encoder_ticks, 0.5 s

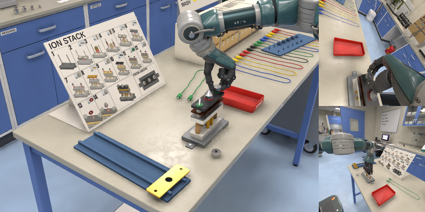R joints 119 64 -126 95 -89 114 -17, 437 -427 143, 1 1 -100, -75 -66 -1, 17, tips 14 29 124, 24 61 125, 7 61 125, -10 42 56, -22 42 51. Torso joints 679. Base. Camera 168 528 636, 38 -78 -50, -90 -44 0
3399,2776,609,3125,1039,3345,1858,17,14,29,124,24,61,125,7,61,125,-10,42,56,-22,42,51,679,0,0,2048

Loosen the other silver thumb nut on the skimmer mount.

3512,2992,575,3410,655,3138,1186,3,18,57,114,22,47,120,6,50,120,-11,44,55,-22,42,51,679,0,0,2048
